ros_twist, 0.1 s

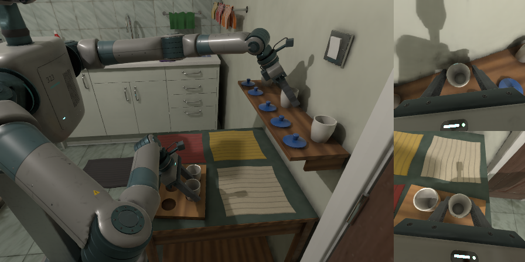R 555 -158 805, 58 -3 -81, -5 -100 0, 60. L 946 20 1085, 60 -13 -79, -20 -98 0, 79. Base. Camera 525 -715 1437, 6 84 -54, 100 -8 -2

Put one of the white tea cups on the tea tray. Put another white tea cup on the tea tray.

right_twist: {linear: {x: 0.004, y: 0.000, z: -0.005}, angular: {x: 0.00, y: 0.00, z: 0.00}}
right_gripper: {position: 0.056}
left_twist: {linear: {x: 0.000, y: 0.000, z: 0.000}, angular: {x: 0.00, y: 0.00, z: 0.00}}
left_gripper: {position: 0.081}
cmd_vel: {linear: {x: 0.000, y: 0.000}, angular: {z: 0.00}}
